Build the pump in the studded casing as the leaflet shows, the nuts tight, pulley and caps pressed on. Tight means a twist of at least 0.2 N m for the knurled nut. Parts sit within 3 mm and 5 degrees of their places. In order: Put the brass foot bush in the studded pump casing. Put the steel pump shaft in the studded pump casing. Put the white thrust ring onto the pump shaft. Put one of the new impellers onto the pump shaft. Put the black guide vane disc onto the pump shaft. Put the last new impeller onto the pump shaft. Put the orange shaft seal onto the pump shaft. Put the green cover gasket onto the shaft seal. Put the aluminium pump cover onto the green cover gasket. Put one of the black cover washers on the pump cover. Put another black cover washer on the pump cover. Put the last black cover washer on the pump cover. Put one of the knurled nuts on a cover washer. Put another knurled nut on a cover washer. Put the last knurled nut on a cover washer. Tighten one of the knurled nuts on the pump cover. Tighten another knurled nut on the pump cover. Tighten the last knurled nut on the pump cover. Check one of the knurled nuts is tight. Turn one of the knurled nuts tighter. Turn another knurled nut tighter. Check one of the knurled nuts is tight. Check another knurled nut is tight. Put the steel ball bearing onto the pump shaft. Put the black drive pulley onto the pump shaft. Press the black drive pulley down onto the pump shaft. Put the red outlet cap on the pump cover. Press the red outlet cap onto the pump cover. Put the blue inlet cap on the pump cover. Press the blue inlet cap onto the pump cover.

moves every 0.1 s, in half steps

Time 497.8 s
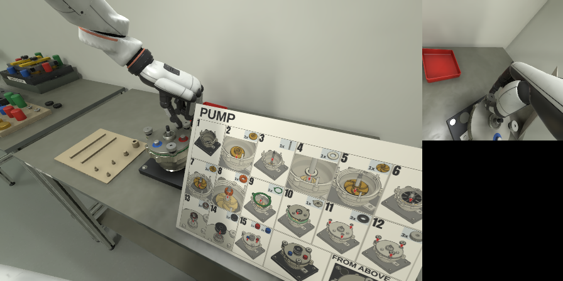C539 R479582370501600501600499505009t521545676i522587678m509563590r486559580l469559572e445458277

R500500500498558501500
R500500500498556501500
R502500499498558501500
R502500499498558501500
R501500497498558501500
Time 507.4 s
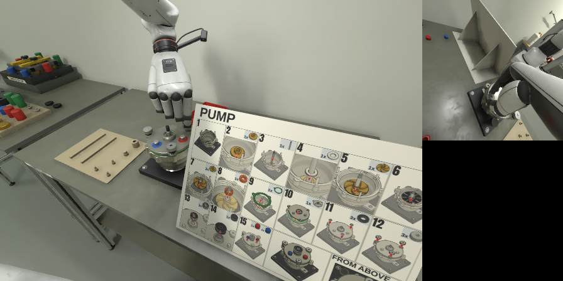C539 R478582370502600499515499401004t521549676i522584677m509564589r485561579l470559572e453480306

R504500498501556502500t502514496
R504500498501558502500
R502498499501558502500i502487496
R502498499502548504500
R502498499502536504500t503514496
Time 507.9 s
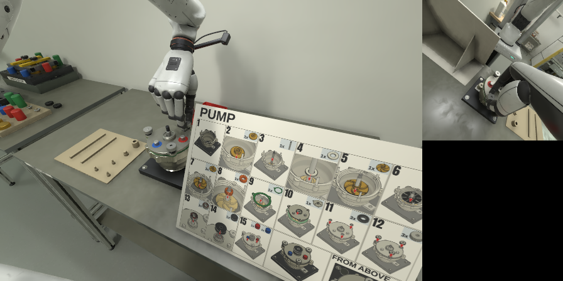C539 R478582371501600498465498406004t520549676i522584678m509564589r485561580l469560572e461484309

R501500497503522501500
hold
hold
R502498499
hold
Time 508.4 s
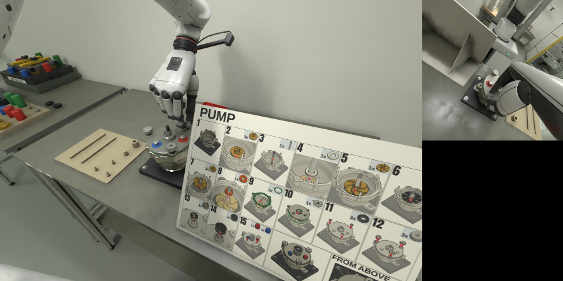C539 R478582371500600499459499409004t520549676i522584678m509564589r485561580l469560572e462484308

Rt501509498i501491498m500499501l500500501
Rt500501500i500498500m500500501r500500501
Rt500498500i500501500m500500502r500499501l500499501
Rt501497500i500502500m500500502r500499502l500499501
Rt501496500i500502499
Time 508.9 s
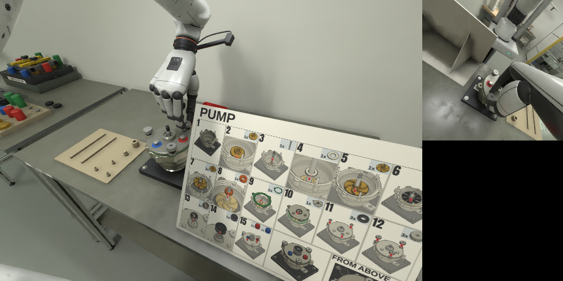C539 R478582371500600499459499409008t520546676i522587678m509564591r485560581l469559573e462484308

Rt501496500i500503499
Rt500494500i499506500m500499504r500499504l501499503
Rm500499507r501498507l501498506
Rt500497500m500500508r501497509l500498506
Rt501499500m500500508r500498507l501499506
